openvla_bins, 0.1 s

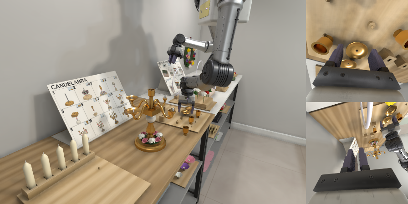R 134 -290 1303, -31 93 -18, 85 19 -48, 15. L 203 50 1126, -2 94 34, -97 -10 22, 67. Base. Camera 473, 2 -94 -34

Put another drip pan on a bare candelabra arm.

128 128 128 128 128 128 40 128 130 129 128 128 128 183 128 128 128
